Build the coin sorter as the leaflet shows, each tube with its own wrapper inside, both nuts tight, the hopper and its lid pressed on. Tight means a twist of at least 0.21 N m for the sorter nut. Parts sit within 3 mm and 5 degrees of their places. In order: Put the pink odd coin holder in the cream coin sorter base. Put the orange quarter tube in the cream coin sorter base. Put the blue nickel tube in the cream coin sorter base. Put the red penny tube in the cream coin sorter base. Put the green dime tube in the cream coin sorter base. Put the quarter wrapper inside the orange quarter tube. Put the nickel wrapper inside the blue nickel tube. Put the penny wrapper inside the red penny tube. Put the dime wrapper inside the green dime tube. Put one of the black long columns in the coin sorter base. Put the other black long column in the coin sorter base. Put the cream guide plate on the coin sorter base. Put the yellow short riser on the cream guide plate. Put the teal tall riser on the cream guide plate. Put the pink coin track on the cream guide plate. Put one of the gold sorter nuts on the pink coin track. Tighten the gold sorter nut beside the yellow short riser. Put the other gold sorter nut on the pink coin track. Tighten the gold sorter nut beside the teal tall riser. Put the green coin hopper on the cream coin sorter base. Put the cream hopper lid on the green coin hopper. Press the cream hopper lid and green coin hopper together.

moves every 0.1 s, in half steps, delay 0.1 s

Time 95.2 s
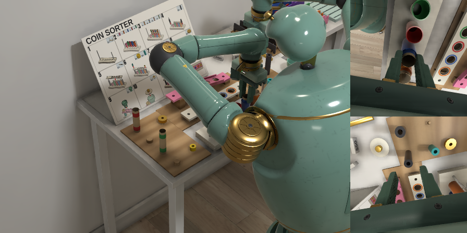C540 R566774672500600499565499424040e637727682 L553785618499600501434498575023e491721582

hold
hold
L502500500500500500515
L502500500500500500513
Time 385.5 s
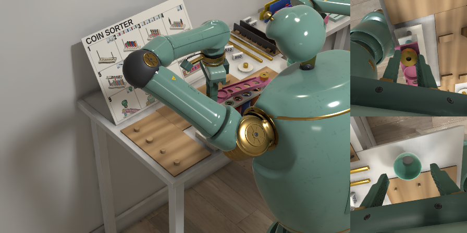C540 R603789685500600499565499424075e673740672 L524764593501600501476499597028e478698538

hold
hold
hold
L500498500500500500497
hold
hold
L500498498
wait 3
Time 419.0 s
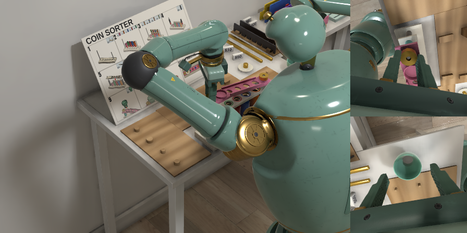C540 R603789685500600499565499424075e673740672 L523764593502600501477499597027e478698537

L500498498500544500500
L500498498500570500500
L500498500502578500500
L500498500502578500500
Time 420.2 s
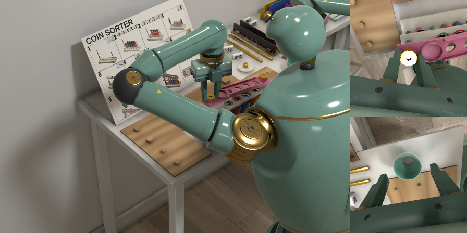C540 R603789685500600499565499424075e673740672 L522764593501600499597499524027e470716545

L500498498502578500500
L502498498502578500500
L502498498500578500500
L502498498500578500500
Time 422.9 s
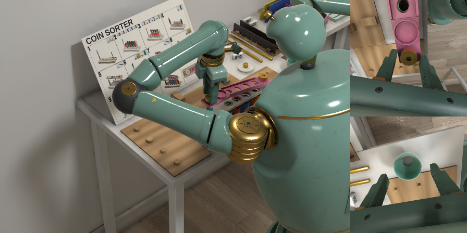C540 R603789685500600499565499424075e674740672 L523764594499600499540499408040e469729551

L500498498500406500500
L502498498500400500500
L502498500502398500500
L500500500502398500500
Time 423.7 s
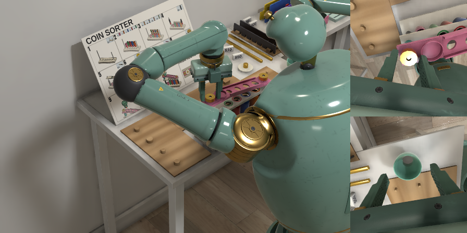C540 R603789685500600499565499424075e673740672 L522764593501600500597499524037e471712543

L500500500500398500500
L500498498500400500500
L502498498500400500500
L502498498500398500500
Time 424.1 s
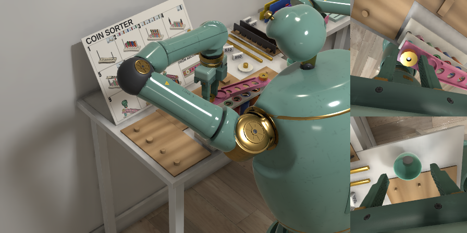C540 R603789685500600499565499424075e673740672 L522764593501600500544499590037e474704539

L500498500500400500500
L500498500500400500500
L500500500500398500500e513482494
L502500498498398500500e500500502
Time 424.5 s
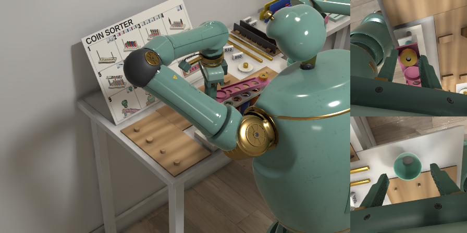C540 R603789685500600499565499424075e673740672 L523764593500600501469499595037e479696536

L500498498498398500500e496506502
L500498500500400500500e500500500
L502500500500398500500e500500500
L502500498500398500500e504496500
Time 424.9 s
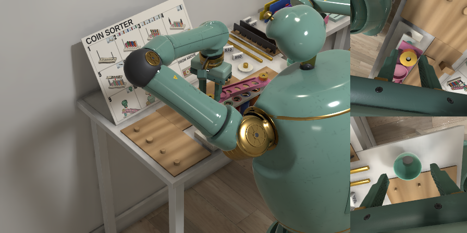C540 R603789685500600499565499424075e673740672 L523764593500600501416500554037e479696536

L500500498498404500500e504496500
L500498500500410500500e500502502
L500498500500432500500
L500498498500456500500e500500500
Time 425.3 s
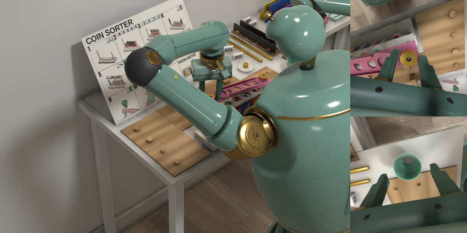C540 R603789685500600499565499424075e673741672 L524764593500600500401500484037e480696537

L502498498500478500500
hold
L500500500
hold
L500500500500500500497
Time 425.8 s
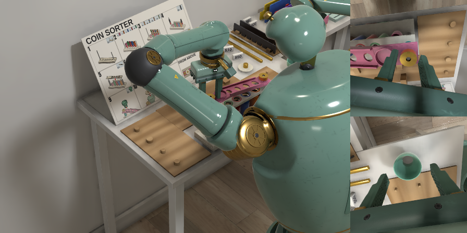C540 R603789685500600499565499424075e673740672 L524764594500600500407500464037e480696537

L500498500500500500496
hold
L502498498500500500497
L502500498
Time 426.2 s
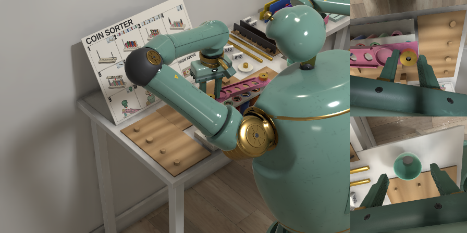C540 R603789685500600499565499424075e673740672 L524764594500600500407500464030e480696537

L500500498500500500497
hold
hold
L500500500500502500500
L500500500500512500500
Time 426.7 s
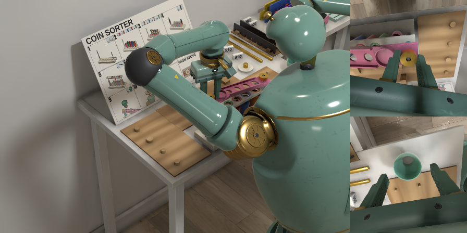C540 R603789685500600499565499424075e673740672 L524764594500600500407500463029e480696537

L500500500500524500500
L500500500500540500497
L502500498502554500500
L502500498502562500500
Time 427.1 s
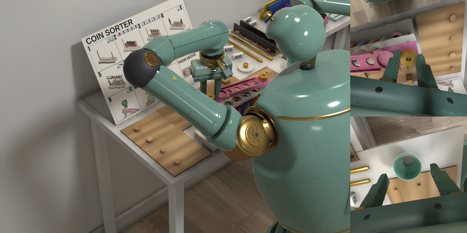C540 R603789685500600499565499424075e673740672 L524764594500600499402500481028e478698537

L502500498500562500500
L500500498500562500500
L500500498500562500500
L500500498500562500500
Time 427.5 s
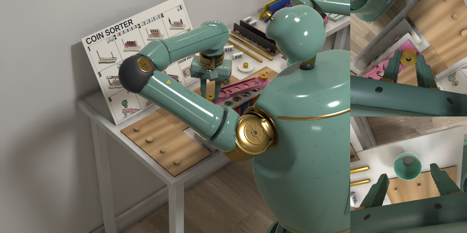C540 R603789685500600499565499424075e673740672 L524764593500600500404500527028e475703539

L500500498500562500500
L500500498500562500500
L500500498500562500500
L500500498500562500500
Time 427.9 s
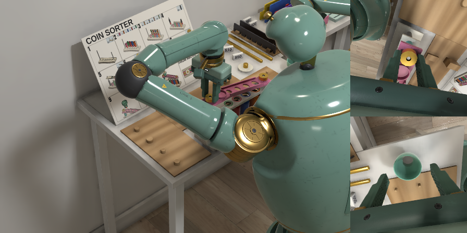C540 R603789685500600499565499424075e674740672 L523764593500600500427500569028e473709541

L500498498500562500500
L500498498500562500500
L500498498500562500500
L500498498500562500500
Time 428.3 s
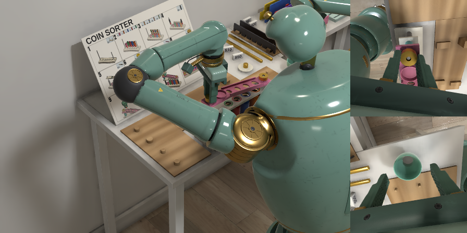C540 R603789685500600499565499424075e674740672 L523764593500600500467500594028e471714543

L500498498502562500500
L500500498502560500500
L500500498500562500500
L500500498500562500500
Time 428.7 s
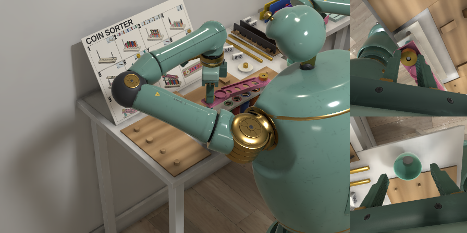C540 R603789685500600499565499424075e673740672 L523764593501600501508499600028e469719545

L500500498500560500500e495528513
L500500498500550500500
L500500500500538500500
L500500500502522500500
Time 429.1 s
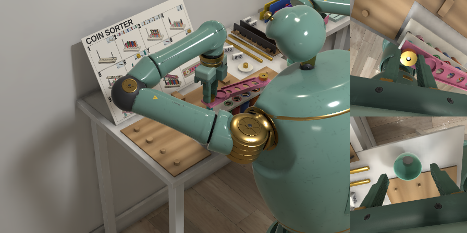C540 R603789685500600499565499424075e673740672 L522764593501600500555499584028e468725548

hold
hold
hold
hold
L500500498500500500510
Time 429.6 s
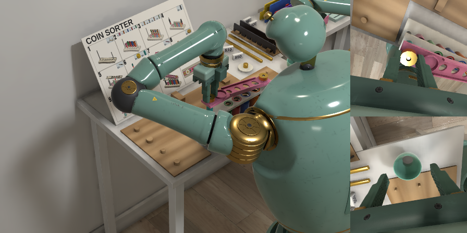C540 R603789685500600499565499424075e673740672 L522764593501600501563499578028e468726548

hold
hold
hold
L502498500500492500500
L502498500500480500500
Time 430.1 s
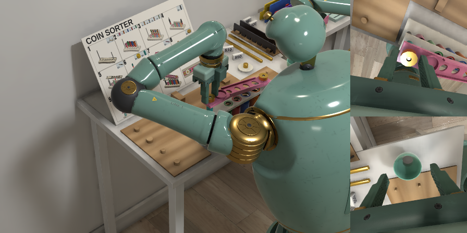C540 R603789685500600499565499424075e673740672 L522764593501600501563499578038e468726548

L500500500500460502500
L500500498500436502500
L502498498500420500500e505472487
L502498498500412500500
